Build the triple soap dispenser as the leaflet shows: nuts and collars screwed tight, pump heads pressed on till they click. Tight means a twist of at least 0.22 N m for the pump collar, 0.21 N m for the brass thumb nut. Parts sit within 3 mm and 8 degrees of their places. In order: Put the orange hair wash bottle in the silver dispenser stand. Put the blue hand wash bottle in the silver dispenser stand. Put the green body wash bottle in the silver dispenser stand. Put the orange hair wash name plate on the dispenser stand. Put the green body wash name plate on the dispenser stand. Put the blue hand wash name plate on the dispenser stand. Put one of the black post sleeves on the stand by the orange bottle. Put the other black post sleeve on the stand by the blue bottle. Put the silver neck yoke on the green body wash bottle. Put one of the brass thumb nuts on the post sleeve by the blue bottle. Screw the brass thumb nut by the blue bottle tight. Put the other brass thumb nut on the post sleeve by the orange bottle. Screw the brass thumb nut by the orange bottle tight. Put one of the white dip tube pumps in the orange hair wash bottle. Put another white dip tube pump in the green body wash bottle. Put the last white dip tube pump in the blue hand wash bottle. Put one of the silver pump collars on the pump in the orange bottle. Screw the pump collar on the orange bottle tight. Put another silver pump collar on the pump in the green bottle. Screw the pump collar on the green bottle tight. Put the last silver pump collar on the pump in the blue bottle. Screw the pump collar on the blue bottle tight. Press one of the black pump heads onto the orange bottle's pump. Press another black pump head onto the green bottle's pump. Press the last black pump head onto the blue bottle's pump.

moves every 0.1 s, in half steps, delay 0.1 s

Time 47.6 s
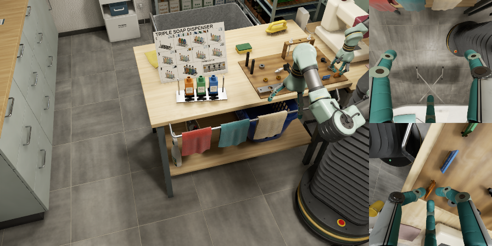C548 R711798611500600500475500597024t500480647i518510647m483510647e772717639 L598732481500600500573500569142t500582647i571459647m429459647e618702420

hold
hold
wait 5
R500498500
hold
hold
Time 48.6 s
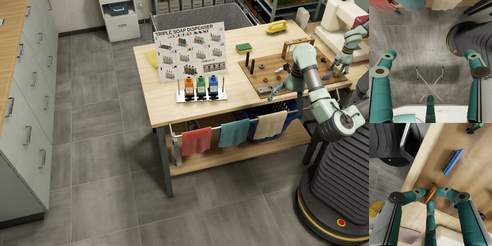C548 R711801610500600500475500597024t500480647i518510647m483510647e772720639 L598732481500600500573500569142t500582647i571459647m429459647e618702420

hold
hold
Rt500505500i496497500m505497500
R502498500500498500500
R502498498t500505500i495497500
R502498498500500500500t500505500i495498500m505497500
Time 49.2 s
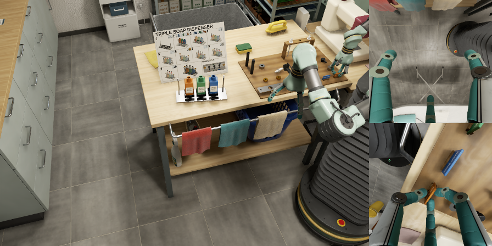C548 R711801610500600500474500597016t500484647i515508647m487508647e772720639 L598732481500600500573500569142t500582647i571459647m429459647e618702420

Rt500505500i495498500m505497500
R502496500500500500500t500505500i495497500m505497500
R502480498i495497500m506497500
R502462498t500500499i495497499m501499499
R502436498t500500499i494496499
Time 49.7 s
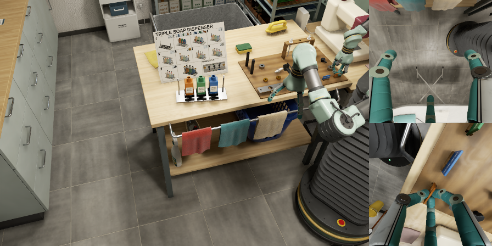C548 R711800610500600500474500597006t500488648i509506648m492506648e771719639 L598732481500600500573500569142t500582647i571459647m429459647e618702420

R504416498t500507497i495496497m506495496
R504404498t500514494i490493493m514491492
R506400497t500519490i484489487m521487486
R504412499t500518490i482488486m520487486
R502428502
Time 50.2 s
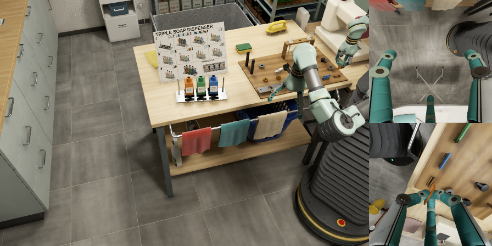C548 R711784610500600500474500597000t500490647i506504646m495505646e773711639 L598732481500600500573500569142t500582647i571459647m429459647e618702420

R500452502i481488486m519487486
hold
hold
hold
hold
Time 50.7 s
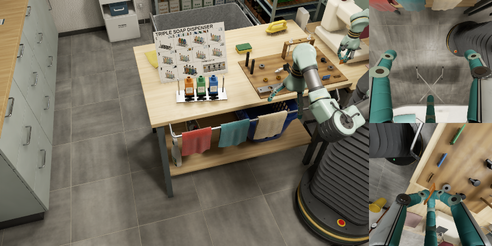C548 R711776610500600500474500597000t500490647i506504646m495505646e774705639 L598732481500600500572500569142t500582647i571459647m429459647e618702420

hold
B501501500
B503504500
B505510500
B508515500
B512520500
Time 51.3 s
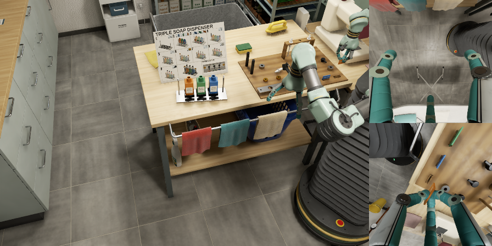C548 R709777610500600500474500597000t500490647i506504646m495505646e772705638 L596731481500600500573501569142t500582647i571459647m429459647e616702419

B515525500
B518530500
B520534500
B522539500
B525543500
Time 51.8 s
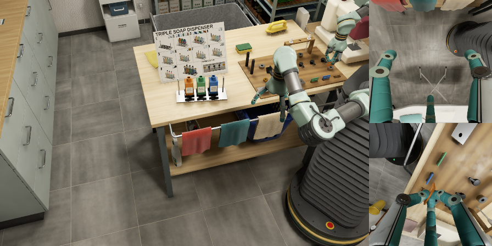C548 R691777606500600500474500597000t500490647i506504646m495505646e756705635 L578732477500600500573500569142t500582647i571459647m429459647e600702416

B527546500
B529550500
B531553500
B533556500
B534558500
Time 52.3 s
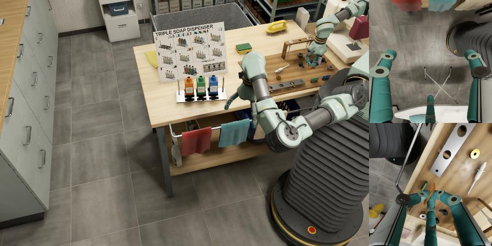C548 R661777599500600500474500597000t500490647i506504646m495505646e727705628 L548732469500600500573500569142t500582647i571459647m429459647e571702409

B536561500
B537562500
B537563500
B537564500
B538565500
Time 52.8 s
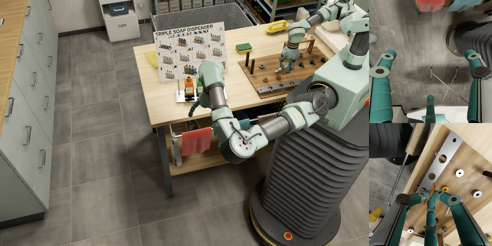C548 R623777590500600500474500597000t500490647i506504646m495505646e690705619 L511732461500600500573500569142t500582647i571459647m429459647e534702400

B538565500
B537564501
B537564501
B537562500
B536560499
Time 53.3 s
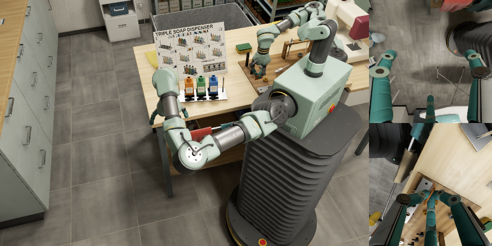C548 R584776581500600500474500597000t500490647i506504646m495505646e651705610 L472732451500600500572500569142t500582647i571459647m429459647e495702391

B534558500
B532557500
B531554500
B530550500
R504498499 B527546500
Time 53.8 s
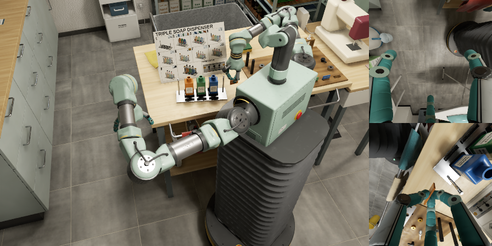C548 R550776572500600500474500597000t500490647i506504646m495505646e616705602 L438732443500600500572500569142t500582647i571459647m429459647e460702383

B525543500
B523539500
B520534500
B517529500
B515525500
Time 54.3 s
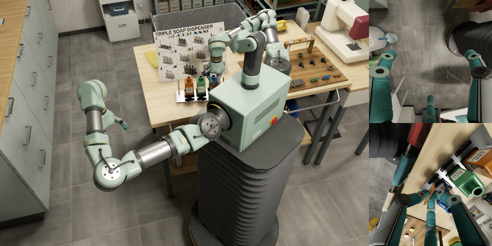C548 R526777567501600500474500597000t500490647i506504646m495505646e592705596 L413732438500600500572500569142t500582647i571459647m429459647e435702377

B512521500
B509515500
B506510500
hold
hold
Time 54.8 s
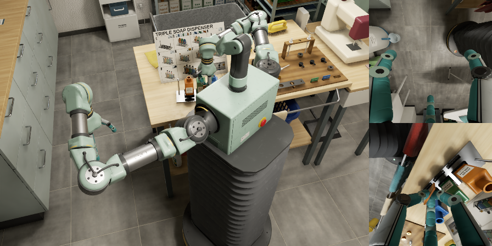C548 R516777565500600500474500597000t500490647i506504646m495505646e580705594 L404732435500600500572500569142t500582647i571459647m429459647e424702374

hold
hold
hold
hold
hold
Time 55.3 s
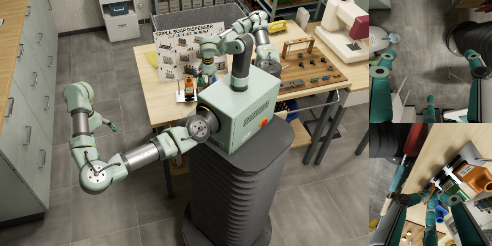C548 R517776565500600500474500597000t500490647i506504646m495505646e580705594 L404732436500600500573500569142t500582647i571459647m429459647e424702374

hold
hold
hold
hold
hold
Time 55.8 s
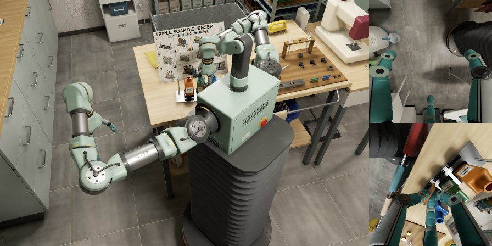C548 R517776565500600500474500597000t500490647i506504646m495505646e580705594 L404732435500600500572500569142t500582647i571459647m429459647e424702374

R484494500502506504500
R464488503507512509500
R438480504512520517500
R420478506515526520500
R414492503515528522500
